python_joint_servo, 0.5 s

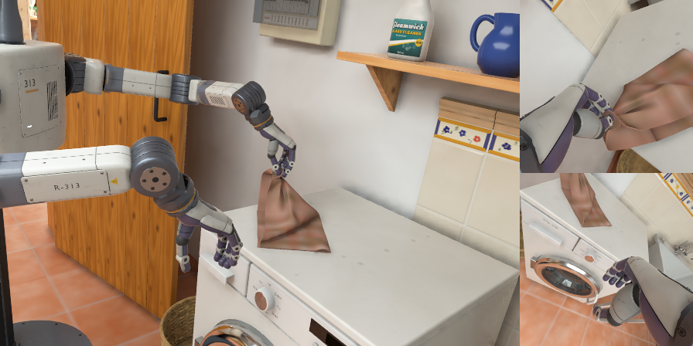R joints 74 57 -69 84 93 -62 -21, 629 -305 943, 0 0 -100, 73 68 0, 52, tips 15 14 124, 21 80 126, 4 81 125, -12 82 122, -27 83 109. L joints 83 32 -78 78 52 -76 58, 712 189 962, 0 0 -100, -98 -21 0, 0, tips 19 -48 121, 22 -62 125, 3 -48 124, -12 -51 122, -28 -53 109. Torso joints 650. Base. Camera 783 -977 1361, -10 94 -33, 98 14 11
right.servo_j([1.294, 0.998, -1.199, 1.461, 1.626, -1.076, -0.367])
right.gripper.move(0.052)
right.move_thumb(0.015, 0.014, 0.124)
right.move_index(0.021, 0.080, 0.126)
right.move_middle(0.004, 0.081, 0.125)
right.move_ring(-0.012, 0.082, 0.122)
right.move_little(-0.027, 0.083, 0.109)
left.servo_j([1.455, 0.566, -1.362, 1.361, 0.901, -1.334, 1.017])
left.gripper.move(0.000)
left.move_thumb(0.019, -0.048, 0.121)
left.move_index(0.022, -0.062, 0.125)
left.move_middle(0.003, -0.048, 0.124)
left.move_ring(-0.012, -0.051, 0.122)
left.move_little(-0.028, -0.053, 0.109)
torso.move(0.650)
base.move(0.000, 0.000, 0.000)

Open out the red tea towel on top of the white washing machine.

right.servo_j([1.294, 0.997, -1.199, 1.458, 1.627, -1.076, -0.368])
right.move_index(0.021, 0.081, 0.126)
right.move_little(-0.027, 0.084, 0.109)
left.servo_j([1.415, 0.699, -1.335, 1.425, 0.915, -1.294, 0.955])
left.move_thumb(0.019, -0.068, 0.110)
left.move_index(0.021, -0.047, 0.120)
left.move_middle(0.004, -0.042, 0.121)
